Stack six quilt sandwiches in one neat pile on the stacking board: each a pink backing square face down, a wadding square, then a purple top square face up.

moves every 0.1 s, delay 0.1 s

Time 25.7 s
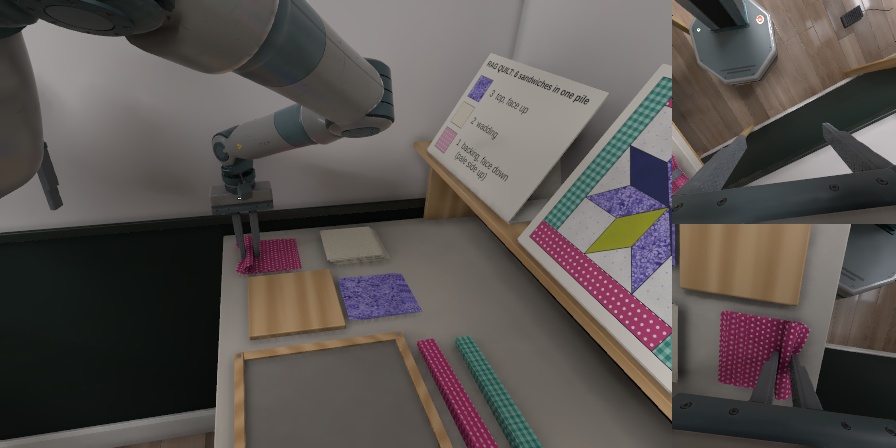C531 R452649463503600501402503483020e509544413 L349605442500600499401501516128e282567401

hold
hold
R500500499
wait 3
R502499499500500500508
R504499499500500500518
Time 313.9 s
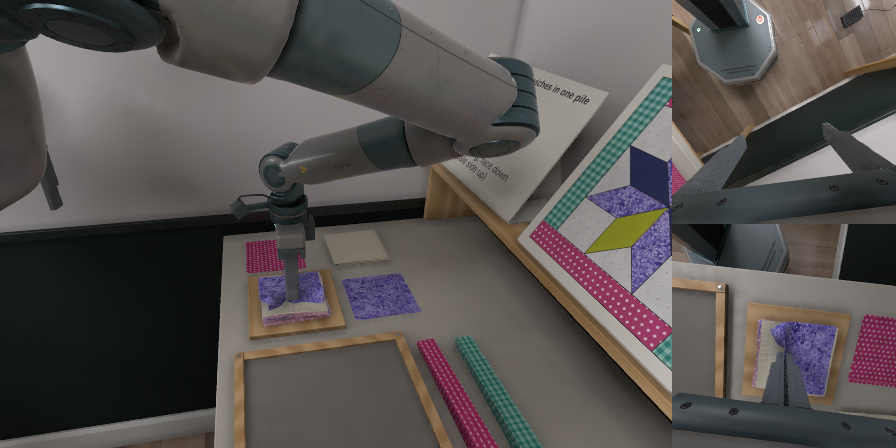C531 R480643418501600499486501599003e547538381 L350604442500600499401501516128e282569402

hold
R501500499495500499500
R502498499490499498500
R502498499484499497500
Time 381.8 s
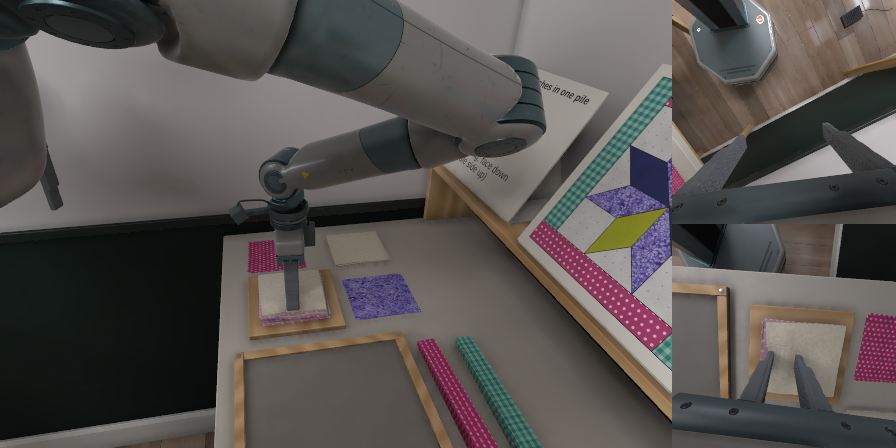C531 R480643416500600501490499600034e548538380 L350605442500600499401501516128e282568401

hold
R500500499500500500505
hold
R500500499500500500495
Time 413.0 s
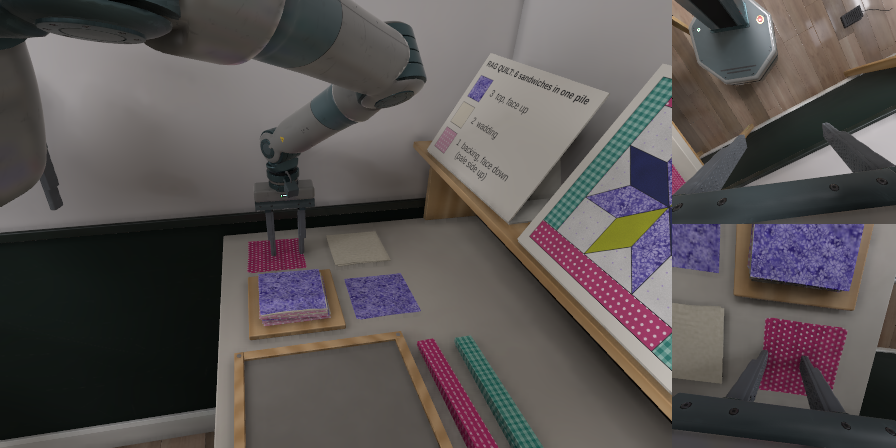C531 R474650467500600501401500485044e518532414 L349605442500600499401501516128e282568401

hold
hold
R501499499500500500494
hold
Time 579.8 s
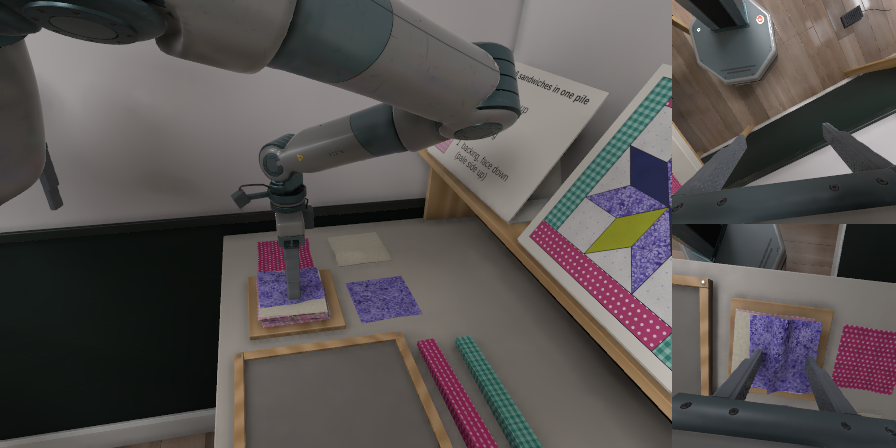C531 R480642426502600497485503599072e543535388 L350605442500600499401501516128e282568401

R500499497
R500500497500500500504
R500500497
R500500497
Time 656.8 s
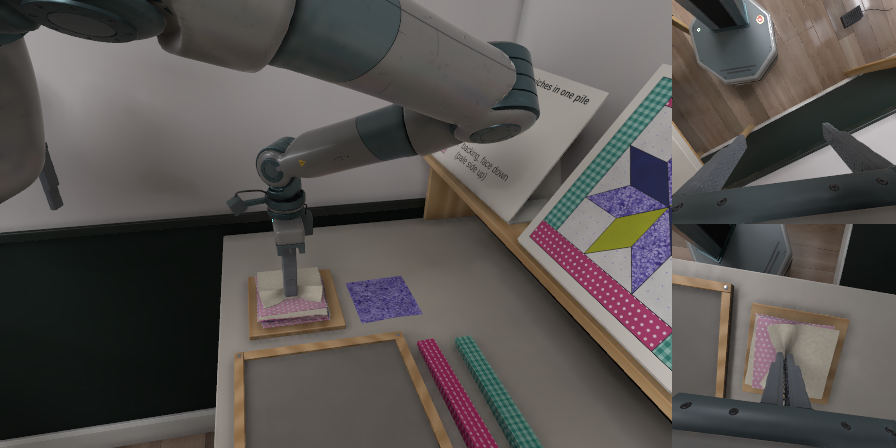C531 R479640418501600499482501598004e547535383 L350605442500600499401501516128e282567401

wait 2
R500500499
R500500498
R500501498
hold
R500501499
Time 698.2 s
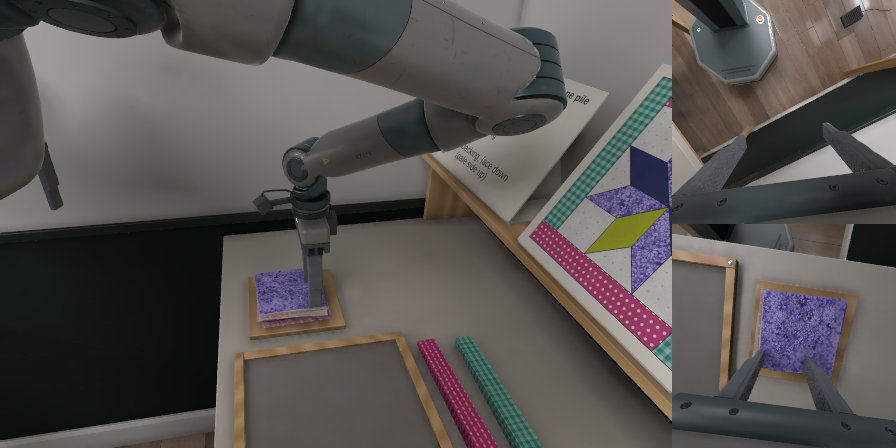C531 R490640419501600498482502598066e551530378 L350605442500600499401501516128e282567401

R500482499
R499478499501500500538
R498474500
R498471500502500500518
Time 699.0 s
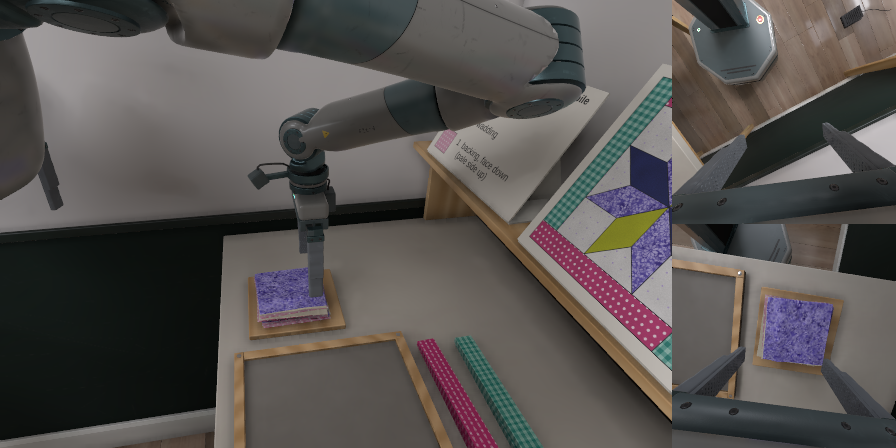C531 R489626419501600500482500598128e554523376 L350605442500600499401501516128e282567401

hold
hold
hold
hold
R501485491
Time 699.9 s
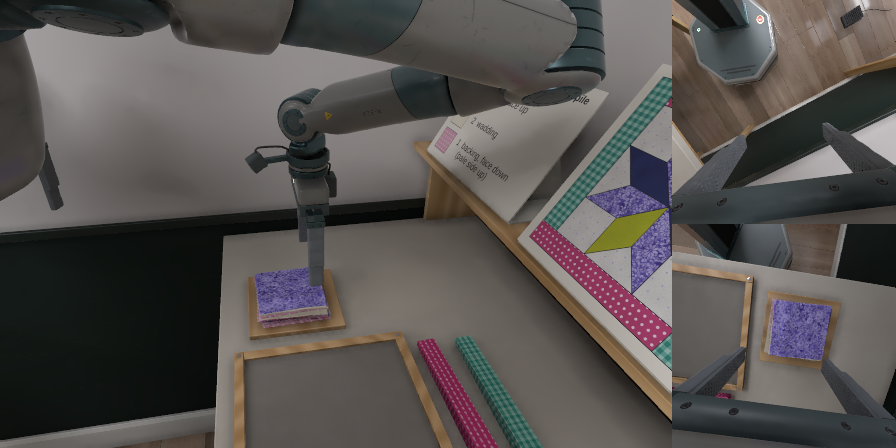C531 R490616414501600501482499598128e559517370 L350605442500600499401501516128e282567401

R510440465
R509445467
R508452471
R505467479
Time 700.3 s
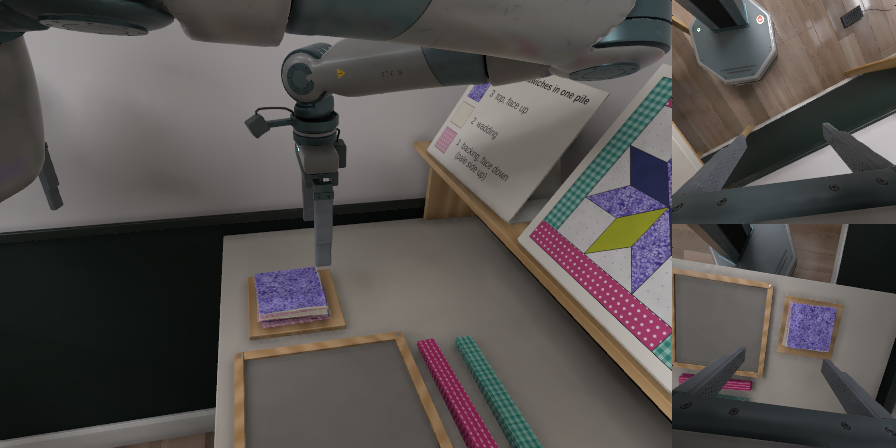C531 R493597403500600501482499598128e564508358 L350604442500600499401501516128e282567401

R503481488
hold
hold
R499499499
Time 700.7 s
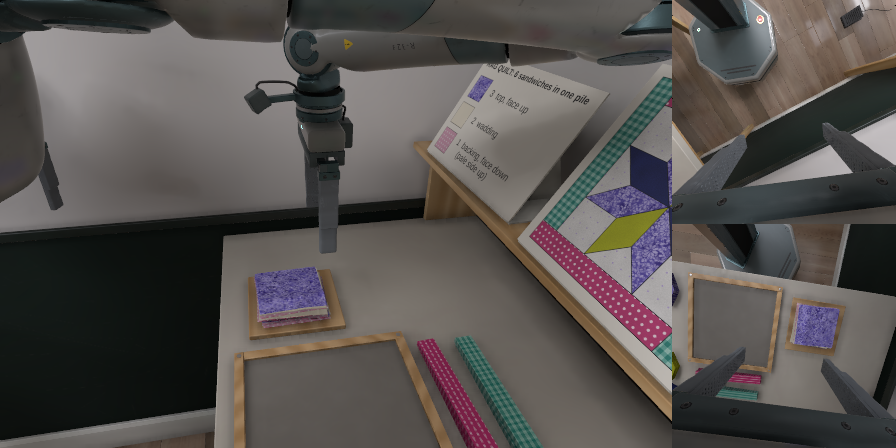C531 R495591399500600501482499598128e565506355 L350604442500600499401501516128e282567401

hold
hold
hold
hold
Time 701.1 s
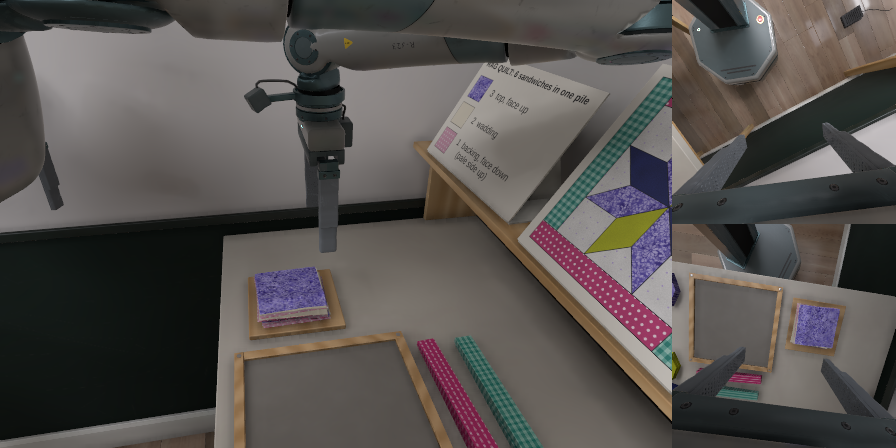C531 R494591399500600501482499598128e565506355 L350604442500600499401501516128e282567401

hold
hold
hold
hold
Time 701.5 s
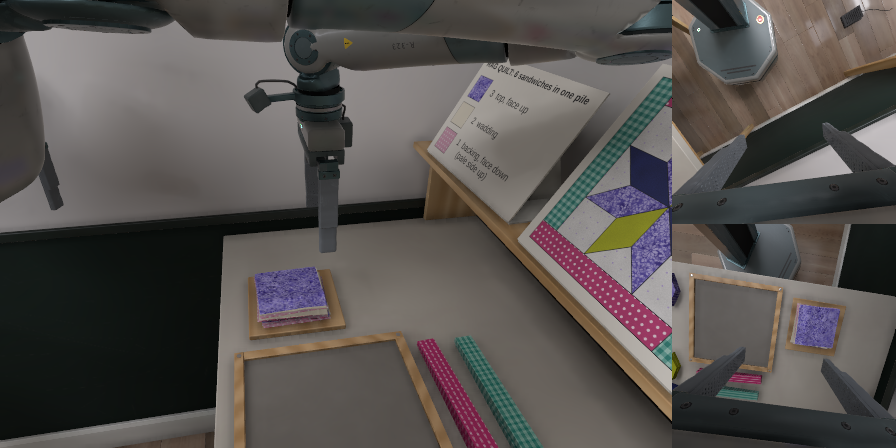C531 R494591399501600501482500598128e565506356 L350605442500600499401501516128e282567401

hold
hold
hold
hold
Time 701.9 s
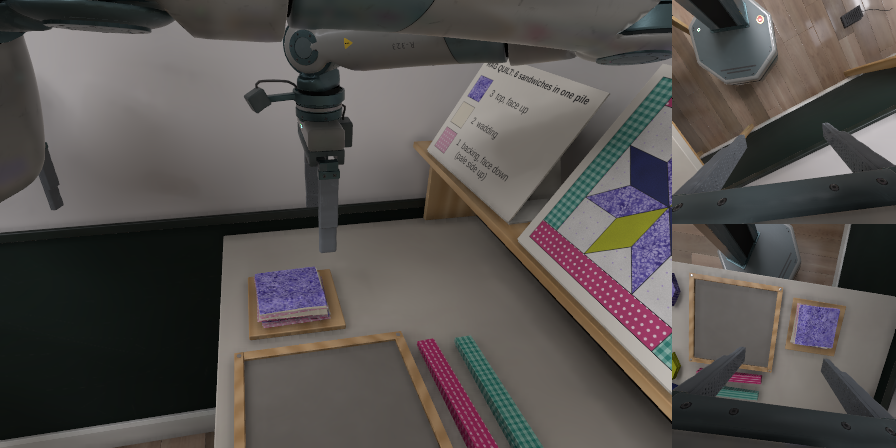C531 R494591399501600501482500598128e565506356 L350605442500600499401501516128e282567401

done
